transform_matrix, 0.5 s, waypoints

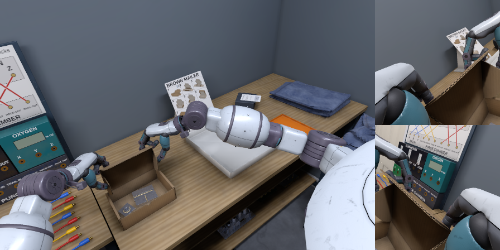R 853 -40 177, 10 38 -92, 79 53 31, 29, tips 23 24 153, 22 92 155, 9 54 93. L 853 151 179, 12 -39 -91, -78 53 -33, 30, tips 23 -23 153, 22 -93 154, 9 -54 93. Base. Camera 151 202 808, 70 -42 -57, -57 -82 -9
right matrix: -0.608 0.787 0.103 0.853 0.756 0.534 0.379 -0.040 0.243 0.308 -0.920 0.177; gripper: 0.029; thumb: 0.023 0.024 0.153; index: 0.022 0.092 0.155; middle: 0.009 0.054 0.093
left matrix: -0.610 -0.783 0.119 0.853 -0.755 0.529 -0.388 0.151 0.241 -0.327 -0.914 0.179; gripper: 0.030; thumb: 0.023 -0.023 0.153; index: 0.022 -0.093 0.154; middle: 0.009 -0.054 0.093
base: 0.000 0.000 0.000

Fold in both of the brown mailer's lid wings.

right matrix: -0.615 0.783 0.091 0.851 0.750 0.545 0.375 -0.034 0.244 0.299 -0.923 0.176; thumb: 0.024 0.024 0.152; index: 0.021 0.093 0.155; middle: 0.008 0.055 0.094
left matrix: -0.622 -0.776 0.105 0.851 -0.745 0.545 -0.384 0.146 0.240 -0.317 -0.917 0.179; thumb: 0.023 -0.024 0.153; index: 0.021 -0.093 0.154; middle: 0.008 -0.055 0.093
